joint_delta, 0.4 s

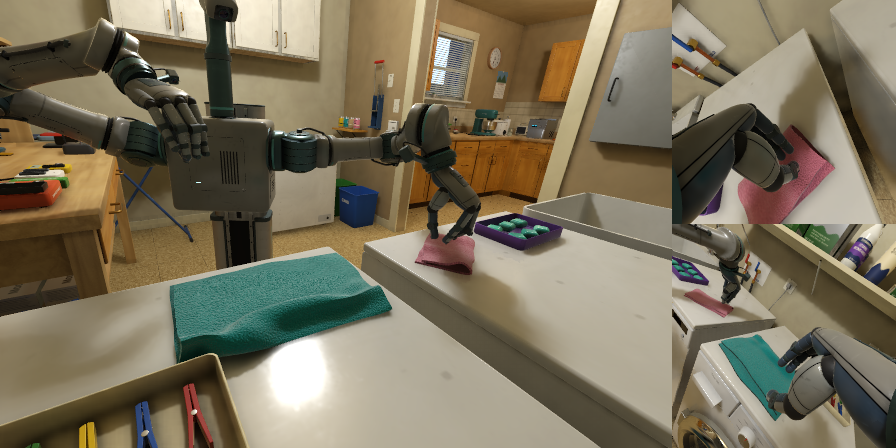R joints 126 52 91 127 88 59 -161, 389 41 203, 8 28 -96, 61 75 27, 36, tips 15 22 122, 21 73 123, 4 73 123, -13 74 120, -28 75 108. L joints 83 108 112 116 -72 -107 91, 394 514 59, -11 -10 -99, -64 -76 15, 9, tips 16 -29 122, 21 -52 120, 4 -52 121, -13 -58 119, -28 -82 106. Torso joints 665. Camera 936 249 284, -93 8 -35, 6 100 5

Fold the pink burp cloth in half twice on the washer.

R501500500501500500501501t500499500i500500500m500500500l500499500 L514513492504497526448499t500500499i500500500m500499500r500500500l501500500
